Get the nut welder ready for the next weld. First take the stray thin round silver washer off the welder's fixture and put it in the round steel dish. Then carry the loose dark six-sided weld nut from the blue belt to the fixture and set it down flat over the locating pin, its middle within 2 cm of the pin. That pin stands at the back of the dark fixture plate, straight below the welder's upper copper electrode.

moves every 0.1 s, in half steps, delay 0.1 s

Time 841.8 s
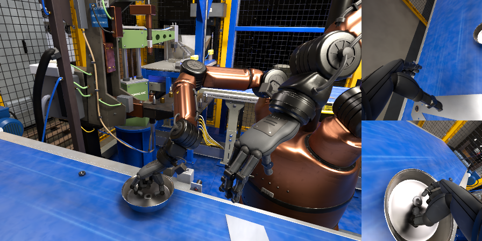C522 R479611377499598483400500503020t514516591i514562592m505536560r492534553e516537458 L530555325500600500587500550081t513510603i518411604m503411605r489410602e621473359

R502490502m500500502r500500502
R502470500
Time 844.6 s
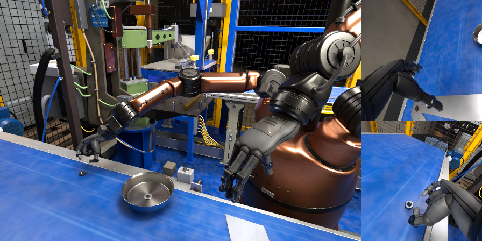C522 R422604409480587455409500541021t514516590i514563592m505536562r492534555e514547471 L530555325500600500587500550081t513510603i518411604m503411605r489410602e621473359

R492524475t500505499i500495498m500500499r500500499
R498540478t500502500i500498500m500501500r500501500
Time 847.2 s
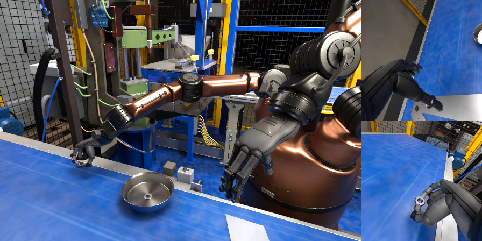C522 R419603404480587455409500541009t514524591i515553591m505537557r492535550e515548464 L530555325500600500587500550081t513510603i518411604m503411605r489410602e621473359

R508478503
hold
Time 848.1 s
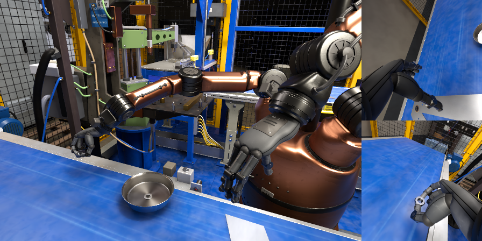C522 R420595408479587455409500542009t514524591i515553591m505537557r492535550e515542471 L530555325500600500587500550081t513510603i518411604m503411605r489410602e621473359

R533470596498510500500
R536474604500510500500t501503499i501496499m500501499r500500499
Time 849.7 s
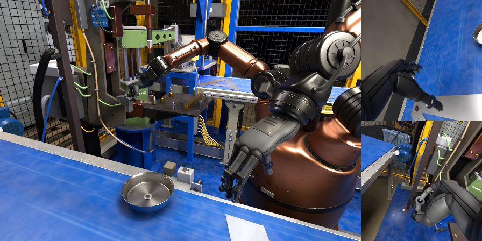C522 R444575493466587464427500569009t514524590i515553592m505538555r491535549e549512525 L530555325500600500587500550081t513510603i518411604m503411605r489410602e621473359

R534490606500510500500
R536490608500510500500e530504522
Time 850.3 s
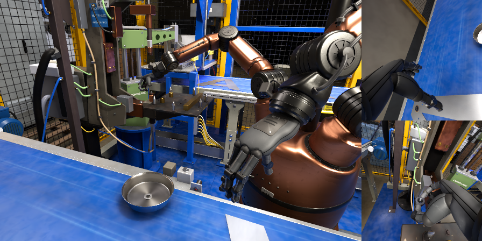C522 R453572528462587469437500578009t514524590i515553592m505538555r491535549e564507532 L530555325500600500587500550081t513510603i518411604m503411605r489410602e621473359

R532502604500510502500e512528521
R530506602500510500500e506538524
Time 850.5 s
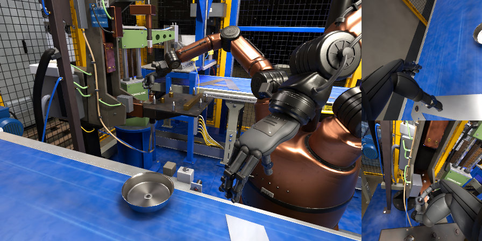C522 R457573539460587471440499580009t514524590i515553592m505538555r491535549e567508534 L530555325500600500587500550081t513510603i518411604m503411605r489410602e621473359

R527512592500508500500
R522516579
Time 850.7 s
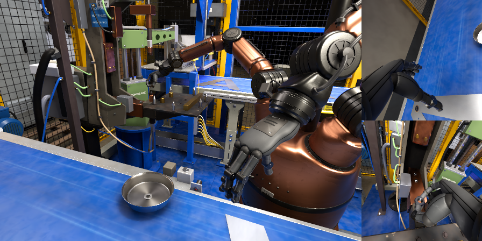C522 R459573551459587472443499582009t514524590i515553592m505538555r491535549e570511537 L530555325500600500587500550081t513510603i518411604m503411605r489410602e621473359

R516518555500502500500
R513516533
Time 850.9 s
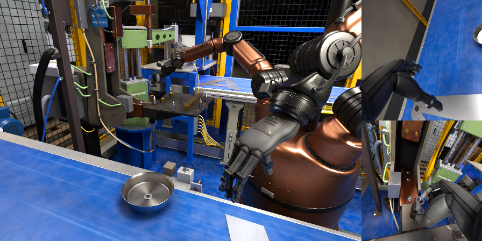C522 R462575561458587473445499583009t514524590i515553592m505538555r491535549e572515540 L530555325500600500587500550081t513510603i518411604m503411605r489410602e621473359

R507508515
hold
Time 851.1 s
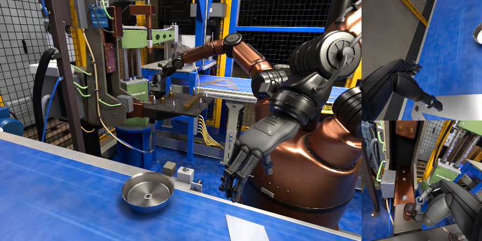C522 R463577564458587473445500584009t514524590i515553592m505538555r491535549e572516541 L530555325500600500587500550081t513510603i518411604m503411605r489410602e621473360

hold
Rt501501499m500499501r500500501
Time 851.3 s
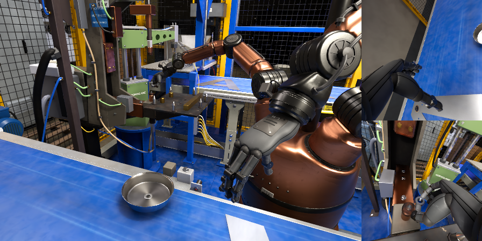C522 R463577564458587473445500584009t514524590i515553592m505538555r491535549e572516541 L530555325500600500587500550081t513510603i518411604m503411605r489410602e621473359

R502502500
R497506492
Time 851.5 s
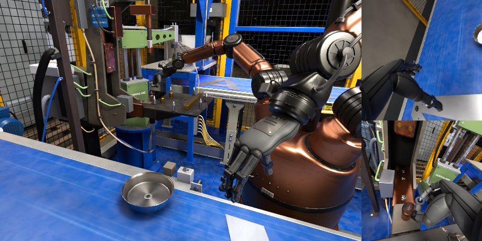C522 R463577564458587473445499584008t515524590i515553592m505537556r491535550e572516541 L530555325500600500587500550081t513510603i518411604m503411605r489410602e621473360

R493510486
R493512485
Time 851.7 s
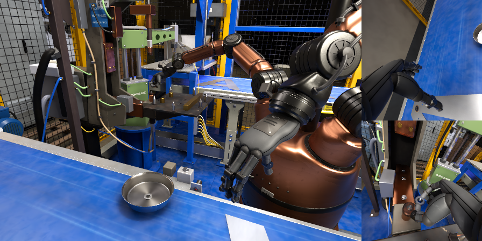C522 R462577563458587473445499584008t515524590i515553592m505537556r491535550e571516540 L530555325500600500587500550081t513510603i518411604m503411605r489410602e621473360

R495514486
R499516492
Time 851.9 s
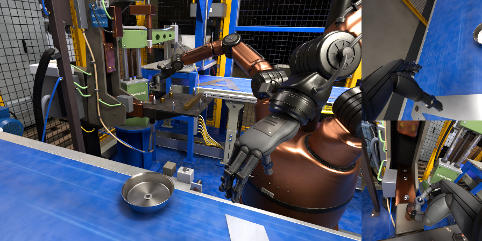C522 R461578562458587473445499584008t515524590i515553592m505537556r491535550e571516540 L530555325500600500587500550081t513510603i518411604m503411605r489410602e621473360

R502516498
R502516502
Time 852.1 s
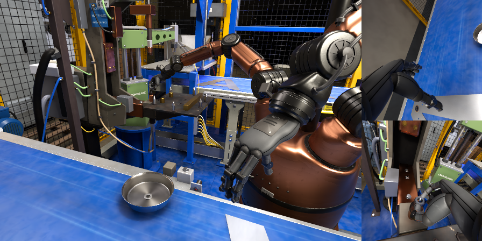C522 R461580560458587473445499584008t515524590i515553592m505537556r491535550e570516540 L530555325500600500587500550081t513510603i518411604m503411605r489410602e621473360

R502514504
R506512502
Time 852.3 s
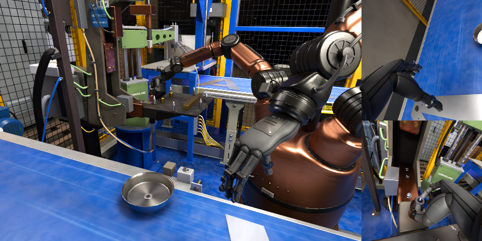C522 R461582561458587473445500584008t515524590i515553592m505537556r491535550e569518540 L530555325500600500587500550081t513510603i518411604m503411605r489410602e621473360

R508510497
R504508500
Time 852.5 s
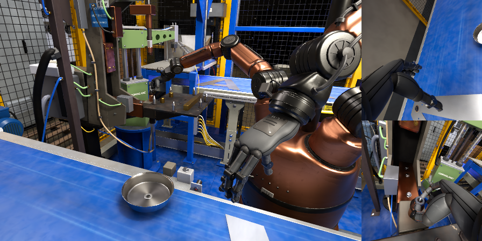C522 R461583561458587473445499584008t515524590i515554592m505537556r491535550e569517540 L530555325500600500587500550081t513510603i518411604m503411605r489410602e621473360

Rt499501500i501495498
Rt499502499i501494497m500501499r500500499
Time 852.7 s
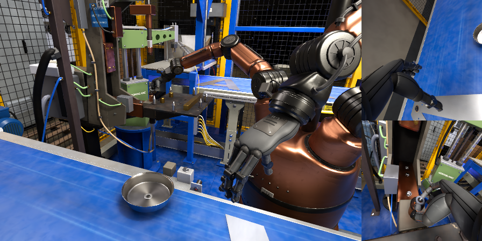C522 R461584561458587473445499584008t515524590i515554592m505537556r491535550e569518540 L530555325500600500587500550081t513510603i518411604m503411605r489410602e621473360

R504502500t499501500i501496498
hold
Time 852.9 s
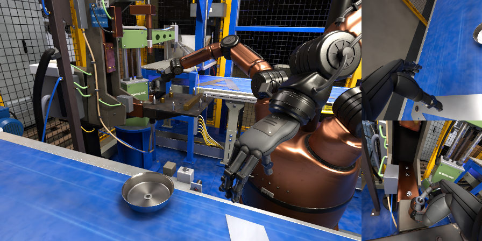C522 R461584561458587473445499584008t515524590i515553592m505537556r491535550e569518540 L530555325500600500587500550081t513510603i518411604m503411605r489410602e621473360

Rt500502500i501495498
R504502500t500503499
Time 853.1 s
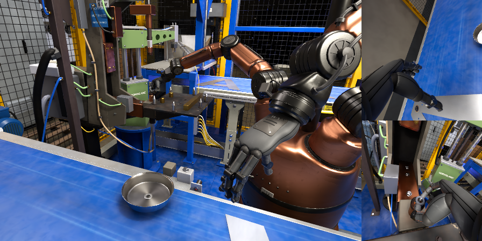C522 R461584561458587473445499584009t515524591i515554591m505538555r491535549e569518540 L530555325500600500587500550081t513510603i518411604m503411605r489410602e621473360

Rt500504498i501494497m500500499r500501499
Rt500505498i501493497m500500498r500501498
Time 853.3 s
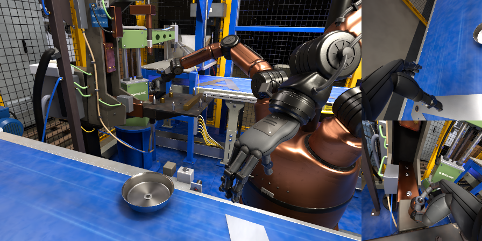C522 R461584561458587473445499584009t515524591i515553591m505538555r491535549e569518540 L530555325500600500587500550081t513510603i518411604m503411605r489410602e621473360

R500502500
R498504502
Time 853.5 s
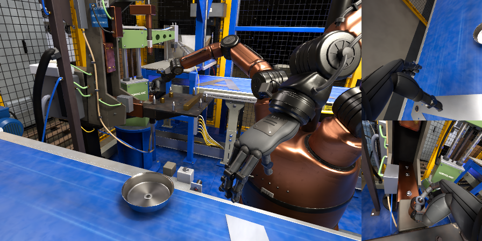C522 R461584561458587473445499584009t515524590i515553591m505538554r491536548e569518540 L530555325500600500587500550081t513510603i518411604m503411605r489410602e621473360

Ri501493497
R502504500t500503499i501495498
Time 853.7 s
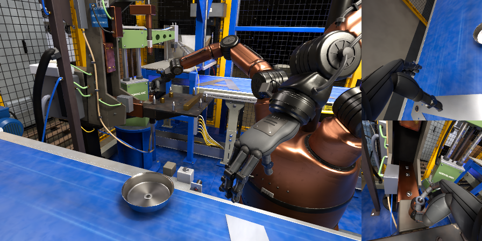C522 R460584561458587473445499584009t515524590i515553591m505538553r491536547e569518540 L530555325500600500587500550081t513510603i518411604m503411605r489410602e621473359

R502504500t500501500i501496499
Rm500500502r500499501
